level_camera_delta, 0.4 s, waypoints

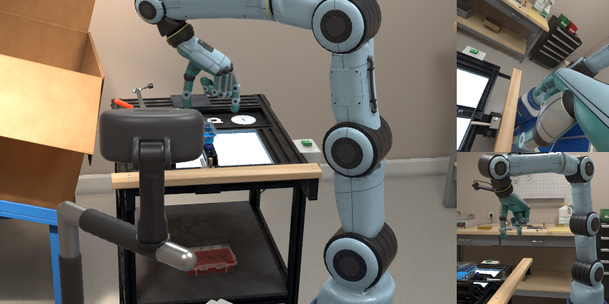R -21 607 1637, -1 100 0, 99 1 -14, 61, tips 17 1 148, 18 109 149, 8 51 88, -12 48 79, -26 46 70. Camera 1677, 1 41 91, 100 -3 0

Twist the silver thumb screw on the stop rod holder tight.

R500499498500499500499t500501500i500501500m500501499r500500500l500500500
